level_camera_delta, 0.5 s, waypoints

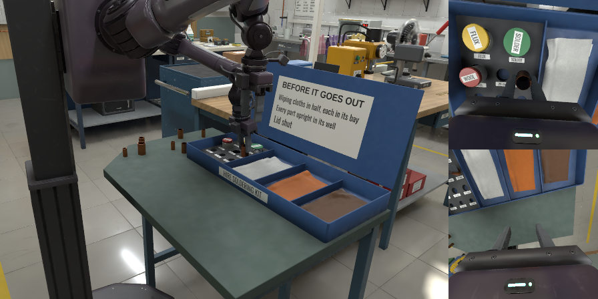R 82 280 951, -1 100 0, 49 0 -87, 53. L 95 507 1279, 14 98 10, 60 0 -80, 30. Base. Camera 562, 1 37 93, 100 -3 0

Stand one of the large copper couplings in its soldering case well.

R500500500500500500500 L500508501500499500499 B500500500
